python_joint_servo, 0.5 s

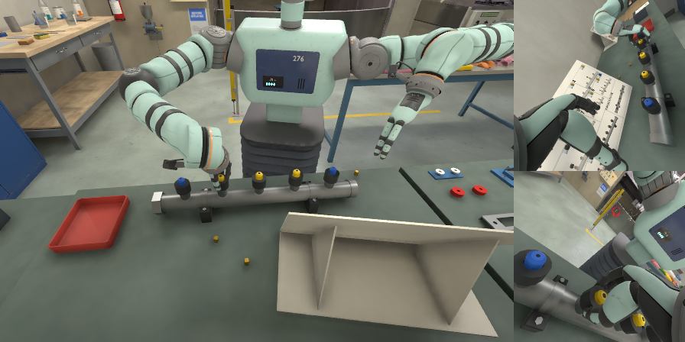R joints 83 42 -71 82 -113 133 12, 442 -125 110, 0 0 -100, -100 1 0, 29, tips 14 19 104, 20 61 105, 3 60 104. L joints 9 102 14 139 110 -66 46, 369 262 230, 0 0 -100, -87 50 0, 81, tips 13 10 103, 20 -89 104, 5 -89 105. Torso joints 235. Base. Camera 860 45 528, -75 -13 -65, -18 98 0
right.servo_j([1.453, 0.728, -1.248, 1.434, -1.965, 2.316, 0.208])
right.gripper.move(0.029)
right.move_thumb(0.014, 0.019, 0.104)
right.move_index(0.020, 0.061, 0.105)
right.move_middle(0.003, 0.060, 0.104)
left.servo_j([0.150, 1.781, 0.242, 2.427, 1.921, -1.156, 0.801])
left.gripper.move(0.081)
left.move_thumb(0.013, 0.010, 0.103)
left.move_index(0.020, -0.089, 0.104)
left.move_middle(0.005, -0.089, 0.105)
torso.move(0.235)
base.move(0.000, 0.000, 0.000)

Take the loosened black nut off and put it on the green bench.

right.servo_j([1.785, 0.634, -1.681, 1.605, -2.136, 2.310, -0.658])
right.gripper.move(0.013)
right.move_thumb(0.015, 0.056, 0.088)
right.move_index(0.017, 0.040, 0.099)
right.move_middle(0.005, 0.042, 0.099)
left.servo_j([0.153, 1.784, 0.234, 2.428, 1.918, -1.149, 0.801])
left.move_middle(0.005, -0.090, 0.105)
